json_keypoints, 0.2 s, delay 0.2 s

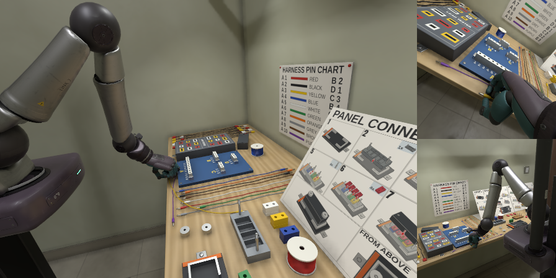R 397 224 -5, 1 16 -99, 100 1 1, 4, tips 17 32 106, 18 59 107, 6 44 74, -10 40 66, -22 39 60. Base. Camera 482 -495 405, 13 93 -35, 98 -18 -12
{"arm": {"points": [396.1, 205.0, 113.9, 384.9, 223.6, -4.8, 409.1, 223.8, -4.6], "thumb": [17.2, 32.1, 106.2], "index": [18.3, 59.0, 107.1], "middle": [5.8, 43.7, 74.5], "ring": [-10.4, 40.4, 65.9], "little": [-21.7, 39.1, 60.0]}, "base": [0.0, 0.0, 0.000]}

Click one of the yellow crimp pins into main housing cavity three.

{"arm": {"points": [398.1, 202.0, 112.2, 387.1, 220.8, -6.3, 409.0, 220.8, -6.3], "thumb": [17.1, 37.5, 106.2], "index": [17.4, 61.5, 109.5], "middle": [5.7, 43.8, 74.7], "ring": [-10.5, 40.6, 66.0], "little": [-21.5, 39.0, 60.0]}, "base": [0.1, 0.0, 0.000]}
